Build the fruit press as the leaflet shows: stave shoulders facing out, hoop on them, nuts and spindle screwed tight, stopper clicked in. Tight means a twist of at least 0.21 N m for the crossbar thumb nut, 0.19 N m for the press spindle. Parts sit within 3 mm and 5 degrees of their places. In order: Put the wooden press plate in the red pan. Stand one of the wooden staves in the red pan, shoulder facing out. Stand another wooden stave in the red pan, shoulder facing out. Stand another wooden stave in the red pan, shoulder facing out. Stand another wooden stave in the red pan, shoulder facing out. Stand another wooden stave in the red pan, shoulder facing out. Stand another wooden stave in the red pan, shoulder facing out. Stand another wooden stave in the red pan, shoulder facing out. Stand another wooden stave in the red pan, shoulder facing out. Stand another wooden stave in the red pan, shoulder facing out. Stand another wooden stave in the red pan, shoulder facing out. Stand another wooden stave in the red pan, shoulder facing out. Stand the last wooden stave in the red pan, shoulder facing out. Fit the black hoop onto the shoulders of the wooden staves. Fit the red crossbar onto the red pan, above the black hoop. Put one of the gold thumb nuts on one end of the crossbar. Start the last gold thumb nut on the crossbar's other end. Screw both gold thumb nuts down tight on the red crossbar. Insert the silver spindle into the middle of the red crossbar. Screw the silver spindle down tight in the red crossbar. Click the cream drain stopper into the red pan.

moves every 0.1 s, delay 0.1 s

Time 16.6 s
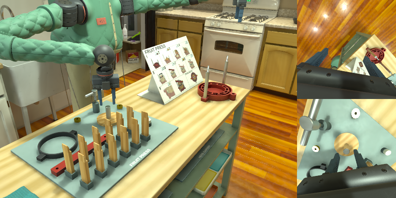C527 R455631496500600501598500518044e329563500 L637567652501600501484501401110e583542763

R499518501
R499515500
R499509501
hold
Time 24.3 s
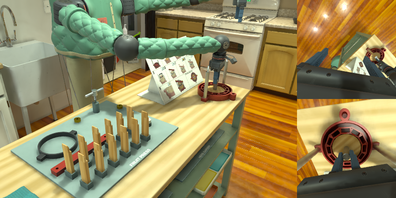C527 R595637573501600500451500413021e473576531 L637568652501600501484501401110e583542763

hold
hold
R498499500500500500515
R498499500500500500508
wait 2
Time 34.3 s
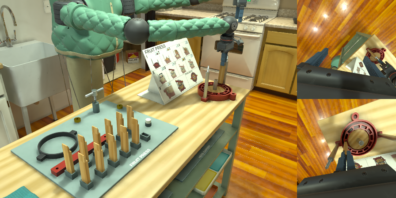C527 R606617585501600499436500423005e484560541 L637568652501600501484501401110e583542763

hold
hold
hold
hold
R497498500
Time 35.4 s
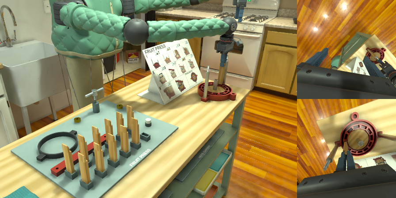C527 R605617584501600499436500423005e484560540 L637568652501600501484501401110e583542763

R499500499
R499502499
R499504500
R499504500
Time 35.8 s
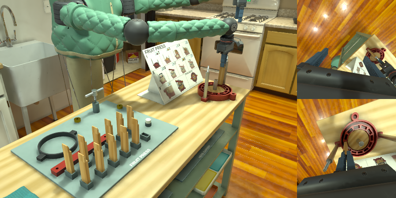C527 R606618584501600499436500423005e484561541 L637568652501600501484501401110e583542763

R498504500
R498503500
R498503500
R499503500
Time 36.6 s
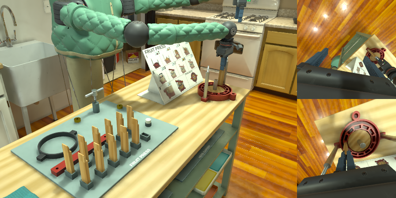C527 R606623584501600499436500423005e484563541 L637568652501600501484501401110e583542763

R498502500
hold
R498499500
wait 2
R499499500500500500523
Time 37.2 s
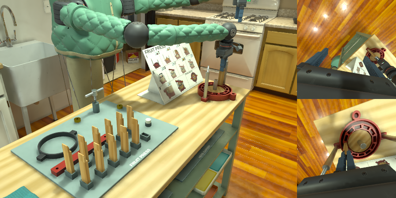C527 R606624584501600499436500423005e484564541 L637567652501600501484501401110e583542763

hold
hold
R498498500
R498491500
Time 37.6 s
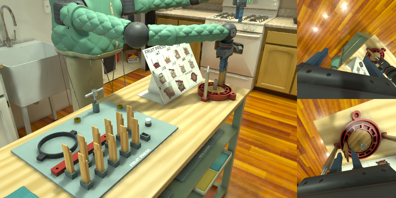C527 R606624584501600499436500423028e484564541 L637568652501600501484501401110e583542763

R498478500
R498462500
R497448500
R490443494
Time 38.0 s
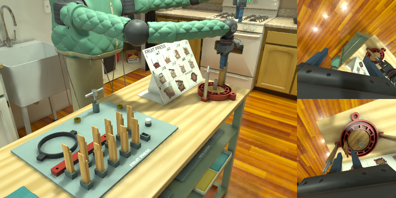C527 R606614584501600499436500423028e484557540 L637568652501600501484501401110e583542763

R478446483
R465460469
R456473461501499500500
R452484455
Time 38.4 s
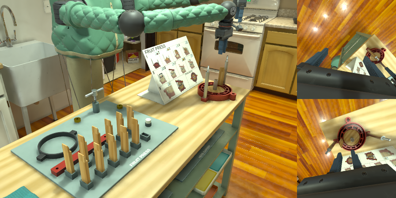C527 R596595576501600499436500423028e472549528 L637567652501600500484501401110e583542763

R450491455
R451496457500499501500
R450498456
R449500455
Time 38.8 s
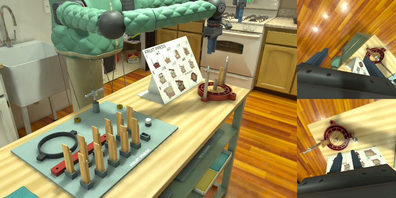C527 R576592557502600499438501422028e452549512 L637567652501600501484501401110e583542763

R449499454
R450499455500499500500
R450499455
R450499455500499501500
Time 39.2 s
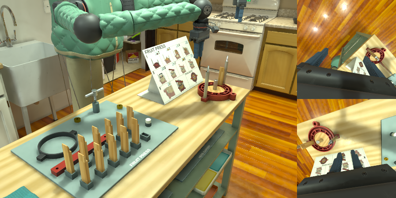C527 R556592538502600499438500421028e430550501 L637567652501600501484501401110e583542763

R450499455
R450499456
R449499456500499500500
R449499455
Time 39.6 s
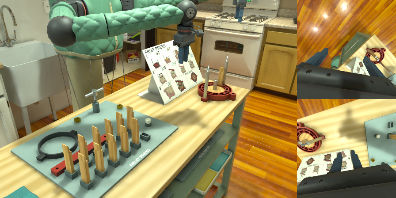C527 R536592520501600499439500421028e407551494 L637568652501600501484501401110e583542763

R448500455e455501493
R449499455500499501500
R450498457
R451499457
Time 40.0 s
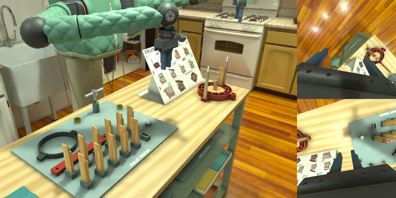C527 R516592501501600499440500420028e385551491 L637567652501600501484501401110e583542763

R451502456
R451506456500499500500
R451511456e463503502
R456521461
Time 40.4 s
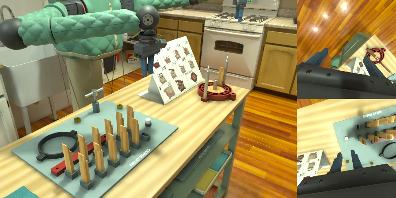C527 R496594482501600499441500419028e365553491 L637567652501600501484501401110e583542763

R465535469
R477549480
R489556490
R498550499
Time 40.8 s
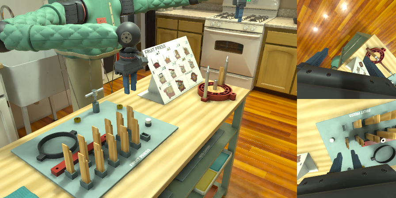C527 R483610471501600500441500419028e356558493 L637567652501600501484501401110e583542763

R499538502
R499520502
R498507501
R499500501
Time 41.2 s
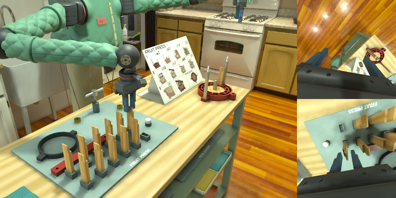C527 R483624471501600499441500419028e356562493 L637567652501600501484501401110e583542763

R499499501500499500500
R500499501
R500499500500500500500
hold
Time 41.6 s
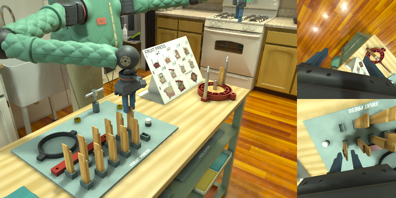C527 R483625471501600499442500419028e356562493 L637567652501600501484501401110e583542763

R499498501500500500472
hold
hold
hold
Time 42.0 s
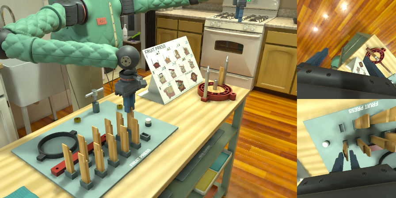C527 R483625471501600500442500419005e356562493 L637567652501600501484501401110e583542763

R499496500
R499485500
R500471500e508490498
R500453501
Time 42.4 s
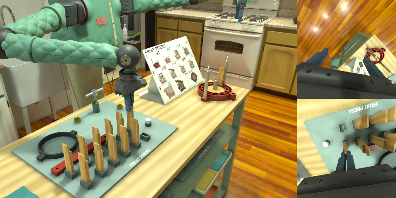C527 R483621470501600500442500419005e356560493 L637567652501600501484501401110e583542763

R501440502
R507435509500499500500
R516442518500498500500
R528452529500497500500e537485495 Le503502491
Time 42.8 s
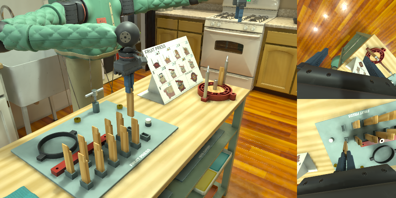C527 R485598473501600499442500418005e360553492 L637567652501600501484501401110e583542763

R538464538500496500500e546487495
R543473544500495500500e550491496
R545479547500495500500e553494497
R543483547500495500500e554495499 Le502501493
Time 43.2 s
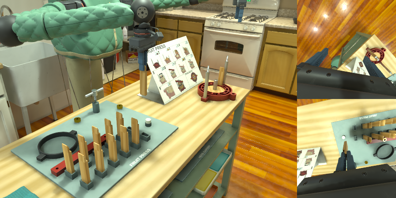C527 R501584489501600499447500415005e376548491 L637568652501600501484501401110e583542763

R544484547500495500500e557493502
R544486547500495500500 Le503506490
R547483548500494499500
R546485548500494499500
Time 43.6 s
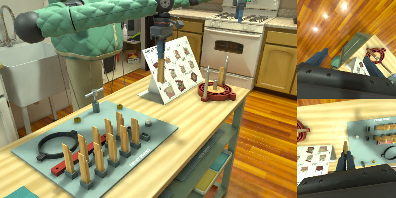C527 R520578508500600499454499411005e397544492 L637567652501600501484501401110e583542763

R545488548501495500500
R544486546501495500500
R544486546500495499500
R543486546500495499500
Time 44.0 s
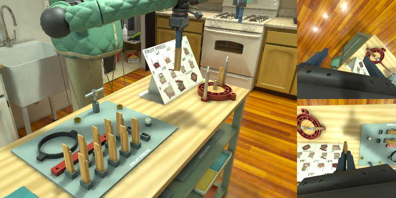C527 R540573528500600500461500408005e420541498 L637568652501600501484501401110e583542763

R543486546500494499500
R544485547500494500500
R543485546500495500500
R544485547500495499500
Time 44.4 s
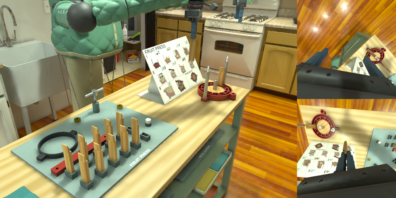C527 R558567548500600500468500405005e442537507 L637568652501600501484501401110e583542763

R544485547500495499500
R545486547500494499500
R544488546500495499500
R544493547500495499500
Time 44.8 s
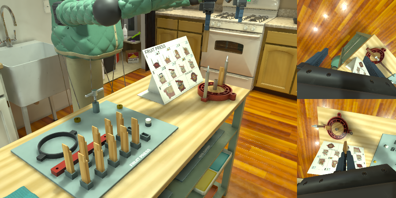C527 R577562568500600500476500403005e463533522 L637568652501600501484501401110e583542763

R544500547500495499500
R538518540500495499500
R530536532500496499500
R516553517
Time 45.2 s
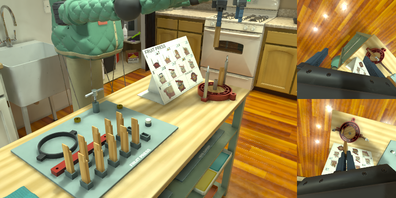C527 R595566586501600500482500402005e479535537 L637568652501600500484501401110e583542763

R503562504
R497566497
R497565498500500500500
R498563499
